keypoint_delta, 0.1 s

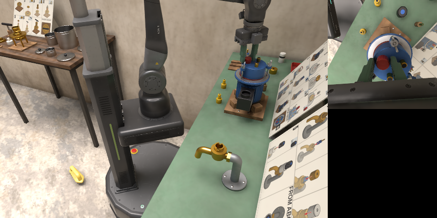R 303 471 905, 0 100 0, 96 0 29, 35. Base. Camera 1459, -4 61 79, 100 6 0

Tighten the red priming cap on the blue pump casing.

R500499500514501477487501522 B500500500
